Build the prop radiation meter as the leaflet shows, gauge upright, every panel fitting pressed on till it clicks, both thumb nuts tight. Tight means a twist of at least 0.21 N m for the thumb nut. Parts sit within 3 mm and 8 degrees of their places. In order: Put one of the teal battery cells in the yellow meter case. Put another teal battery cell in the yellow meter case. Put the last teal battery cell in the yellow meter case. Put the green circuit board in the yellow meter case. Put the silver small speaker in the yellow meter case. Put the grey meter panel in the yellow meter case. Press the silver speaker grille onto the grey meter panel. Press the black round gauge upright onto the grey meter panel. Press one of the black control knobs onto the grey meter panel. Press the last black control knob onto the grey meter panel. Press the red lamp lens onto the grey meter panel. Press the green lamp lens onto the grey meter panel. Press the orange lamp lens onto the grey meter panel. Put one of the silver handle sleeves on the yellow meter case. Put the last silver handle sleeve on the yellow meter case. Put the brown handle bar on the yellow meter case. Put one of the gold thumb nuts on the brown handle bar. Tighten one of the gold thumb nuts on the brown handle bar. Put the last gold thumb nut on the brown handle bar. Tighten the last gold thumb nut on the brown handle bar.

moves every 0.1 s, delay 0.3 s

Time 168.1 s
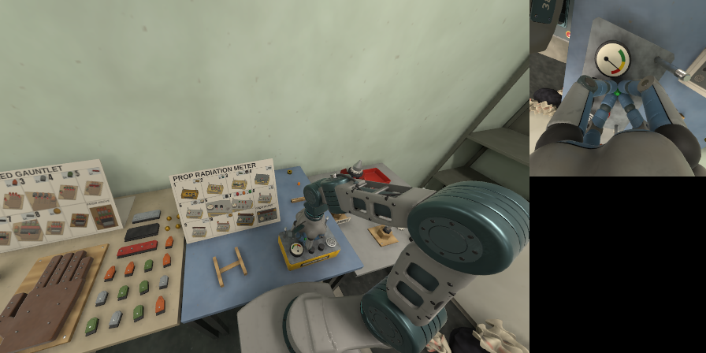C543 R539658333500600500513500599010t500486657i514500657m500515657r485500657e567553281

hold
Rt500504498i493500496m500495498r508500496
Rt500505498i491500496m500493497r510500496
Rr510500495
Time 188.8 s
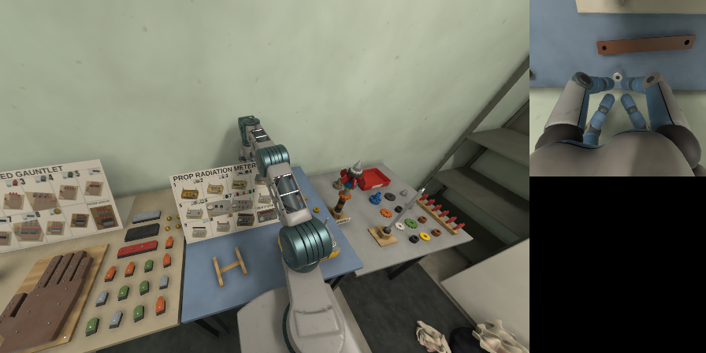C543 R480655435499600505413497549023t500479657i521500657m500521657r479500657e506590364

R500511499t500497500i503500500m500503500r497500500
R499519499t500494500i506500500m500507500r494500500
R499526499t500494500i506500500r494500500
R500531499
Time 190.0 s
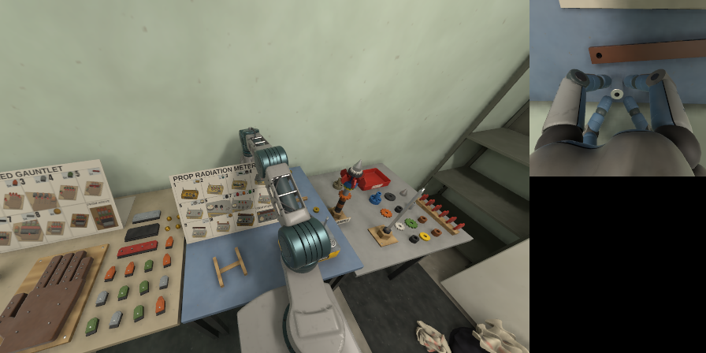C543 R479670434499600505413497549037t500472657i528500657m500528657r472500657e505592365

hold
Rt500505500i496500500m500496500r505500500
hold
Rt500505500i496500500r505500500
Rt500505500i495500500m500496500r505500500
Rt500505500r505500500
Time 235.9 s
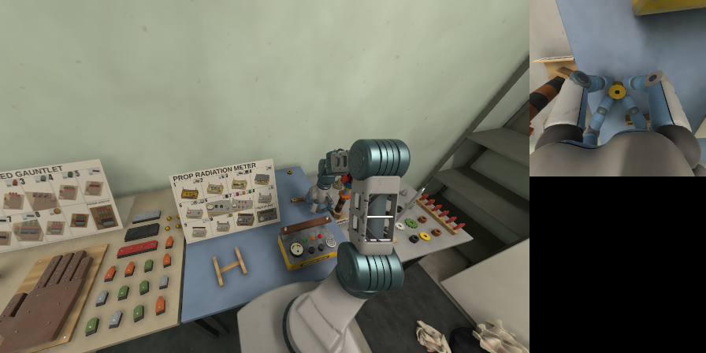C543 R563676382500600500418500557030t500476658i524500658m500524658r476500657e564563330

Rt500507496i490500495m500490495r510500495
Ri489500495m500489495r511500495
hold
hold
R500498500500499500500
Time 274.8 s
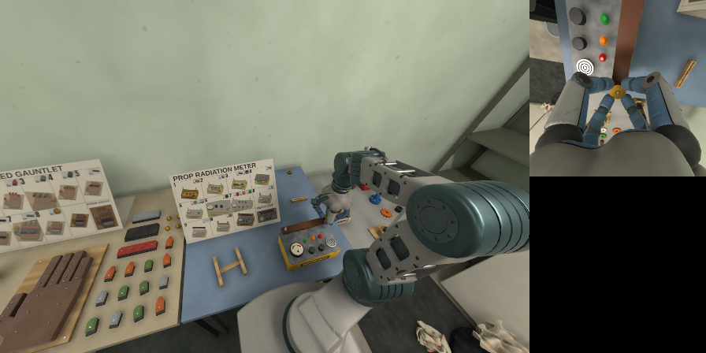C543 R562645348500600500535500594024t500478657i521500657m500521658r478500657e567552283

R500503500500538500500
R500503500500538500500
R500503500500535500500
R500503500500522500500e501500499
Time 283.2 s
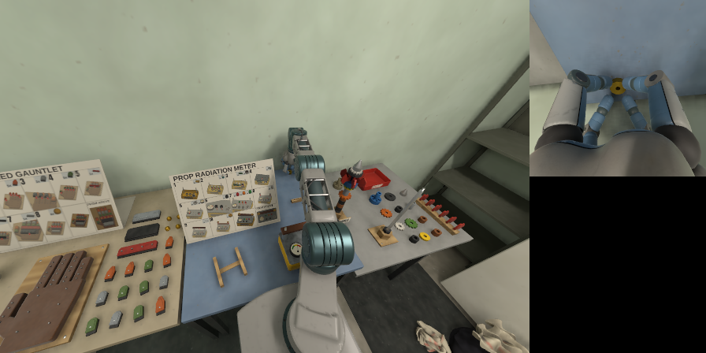C543 R538674453500599514422491562033t500473657i525500657m500525657r475500657e540604372

hold
R500506496498500500500
R500506493497500500500
R499506490495500500500
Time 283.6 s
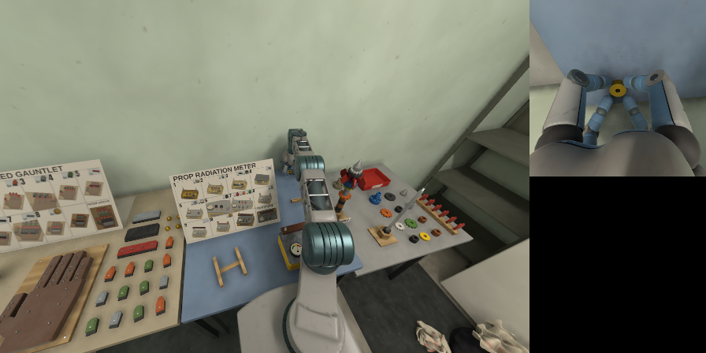C543 R538675453500599514422491562035t500473657i526500657m500527657r473500657e540605372

R498507488494500500500
R498507487494500500500
R500507487494500500500r501500500
R500507489494500500500
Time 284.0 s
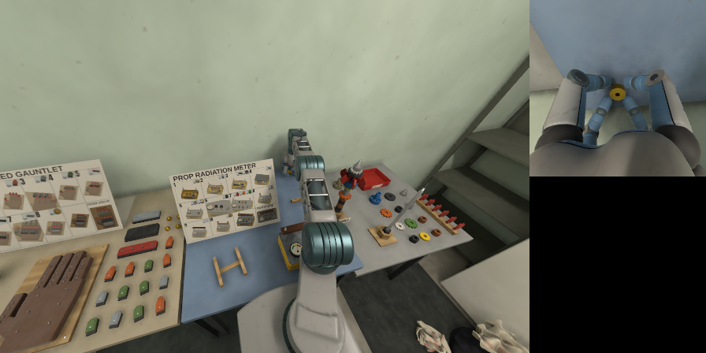C543 R538676450500600509422495562035t500473657i526500657m500527657r472500657e539605372

R499506492496500500500i501500501m500499500
R499506495498500500500r502500500
hold
hold
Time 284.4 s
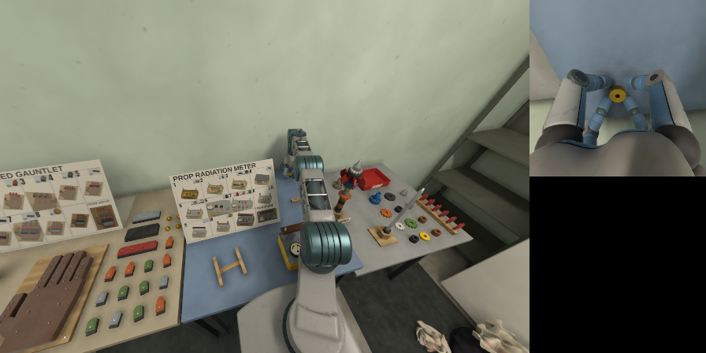C543 R538676445500600501422499562036t500473657i526500657m500528657r472500658e539605372

Ri501500500
hold
Rt500496500i506500500m500503500r497500499
Ri505500500m500504500r496500499
hold
Ri503500500m500504500r498500500
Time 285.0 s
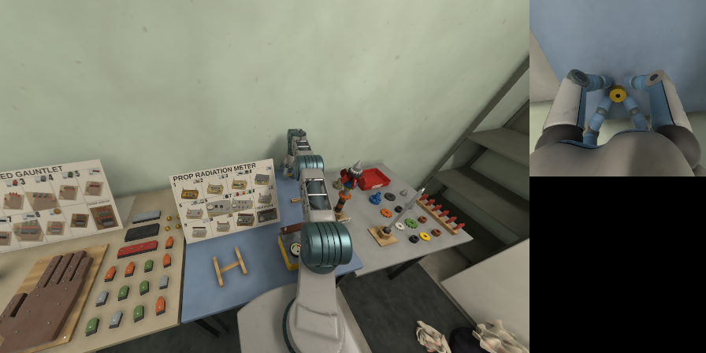C543 R537676444500600500422500562036t500473657i527500657m500528658r473500658e539604372

R500505502
R500504504i502500501
R500501504
R500495503t500502499i497500499m500497499r503500499
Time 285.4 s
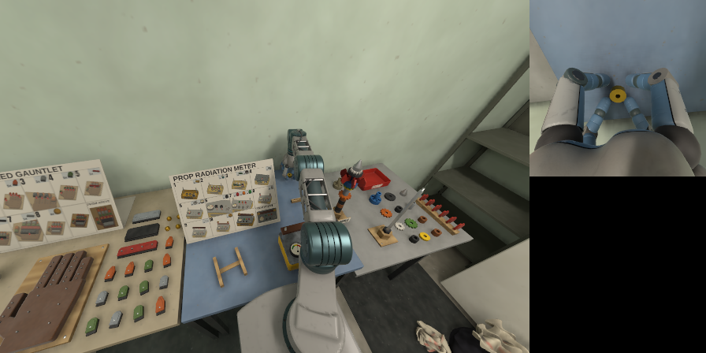C543 R538676444500600500422500562043t500469657i531500657m500531657r469500657e539604372

R500490502t500505499i491500497m500491498r508500498
R500487502t500501500i497500499m500498500r501500500
R500487501t500498501i502500501m500501501r497500501e496509503
R500489500e495511503
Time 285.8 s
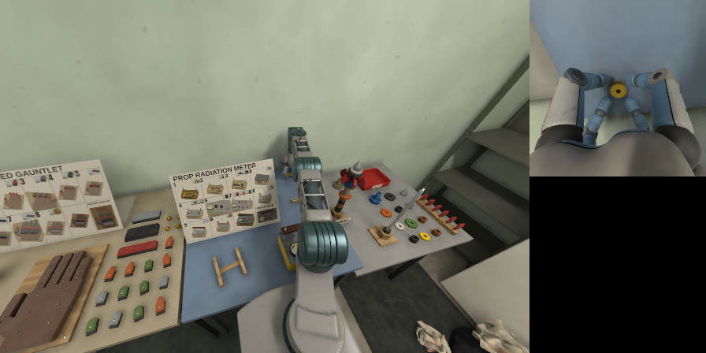C543 R537674445500600500422500562042t500470657i531500657m500531657r470500657e538607373

R499495499e495510503
R499501499
Rm500501500
hold
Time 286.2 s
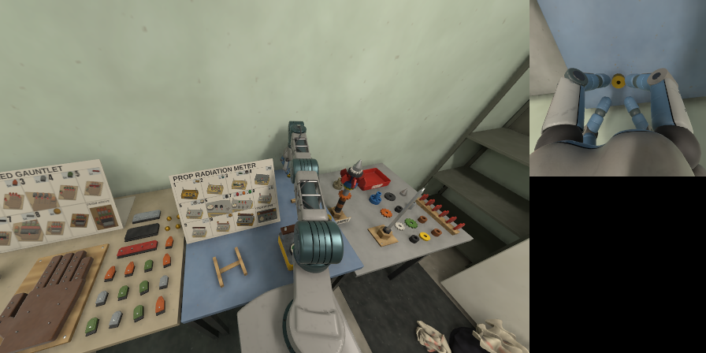C543 R538666446500600500422500562041t500470657i530500657m500530657r469500657e536610374

hold
hold
hold
hold
hold
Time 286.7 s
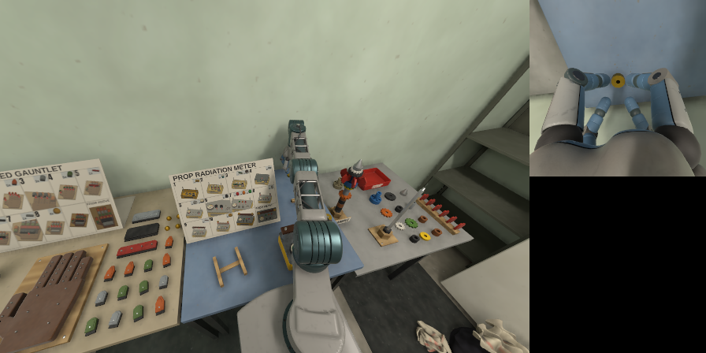C543 R537666445500600500422500562043t500469657i531500657m500531657r469500657e536610374

R500509501
R500515501e499499501
R500520501e499504502
R500521501e498500502
R500520501e498496501
R499517500e499495501
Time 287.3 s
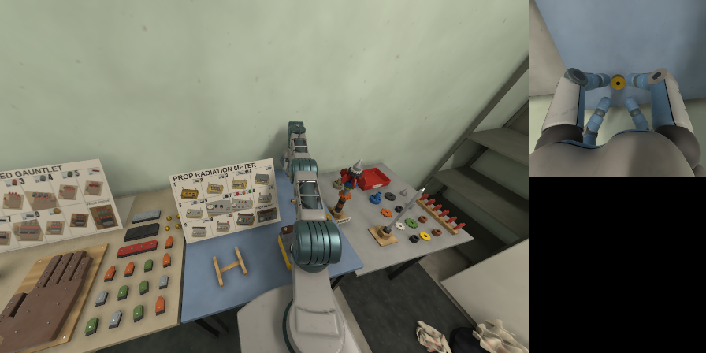C543 R537669446500600500422500562043t500469657i531500658m500531657r469500657e535610374

R500516500
R500513501
R499509501
hold
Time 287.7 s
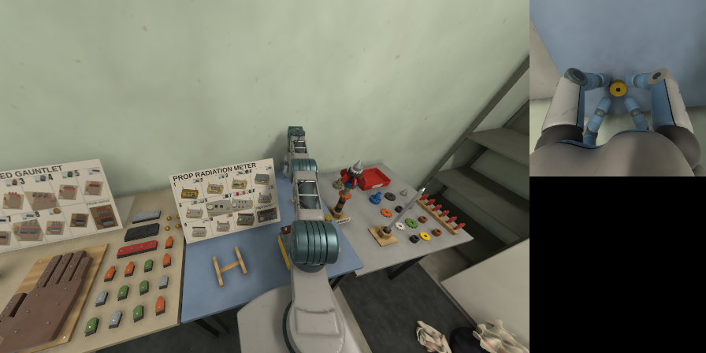C543 R537674446500600500422500562043t500469657i531500658m500531657r469500657e535609374

hold
Rt500505500i495500500m500495500r504500500
hold
Rt500505500r504500500
Rt500505500i495500500m500495500r504500500
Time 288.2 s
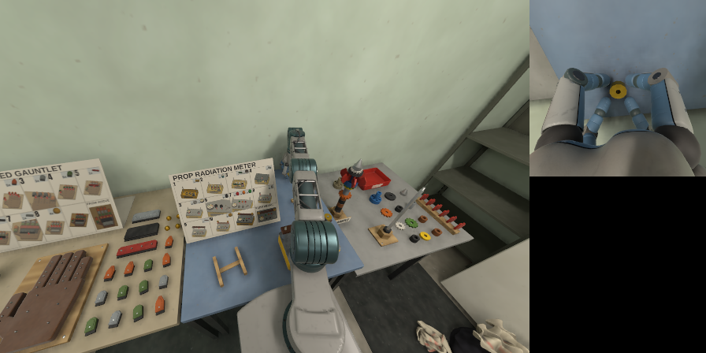C543 R537675446500600500422500562043t500469657i531500657m500531657r469500657e535610374

Rt500505500i495500500r504500500
Rt500505500i495500500m500495500r504500500
Rt500499500i498500500m500495500r504500500
R500507501t500499500i501500500m500500499r504500500
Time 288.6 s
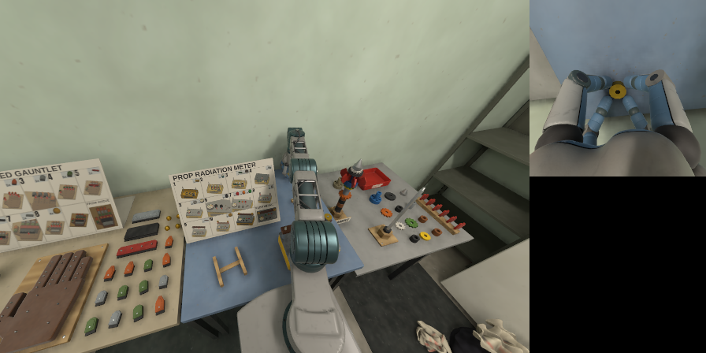C543 R537675446500600500422500562032t500475657i526500657m500526657r473500657e535610374

Rm500501499r505500500
Rt500504499i496500499m500496499r502500499
Rt500507498i490500497m500490497r506500497
Rt500508496i486500494m500487495r509500495
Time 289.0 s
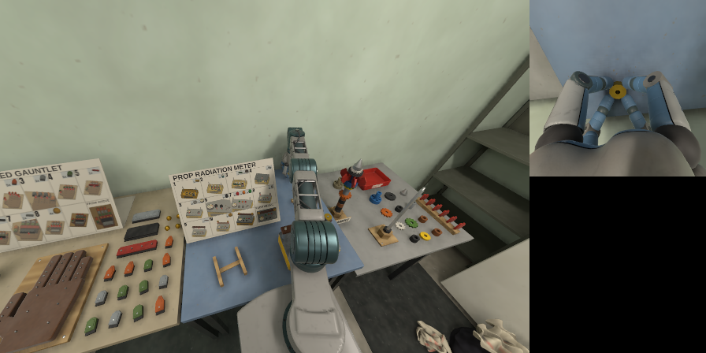C543 R537675446500600500422500562028t500476658i524500658m500523658r477500657e535610374

Rt500507497i488500495
hold
hold
R501497501
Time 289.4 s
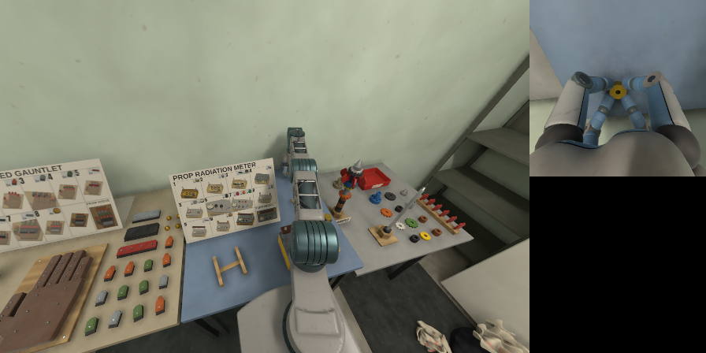C543 R537675446500600500422500562025t500478657i523500657m500522657r479500657e535610374

R501486500500499500500e500506502
R500474499500497500500
R498468496500495500500
R498461494500493500500
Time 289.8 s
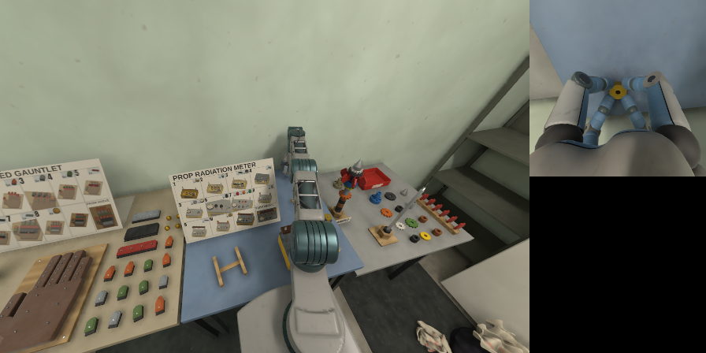C543 R537673446500600500422500562025t500478657i523500657m500522657r479500657e535610374

R498457491500491500500
R498454489499489500500
R496453486499487500500e501473492
R496454481500486500500e508465486
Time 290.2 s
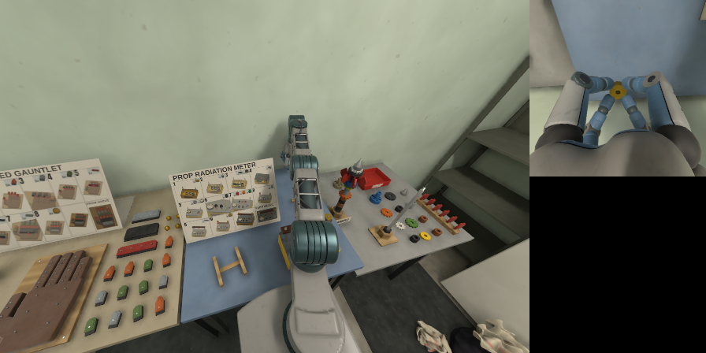C543 R537659445500600501418500557025t500478657i523500657m500522657r479500657e535606373

R497456475499485500500
R497456469499484500500
R494462465500483500500
R494467460500482500500
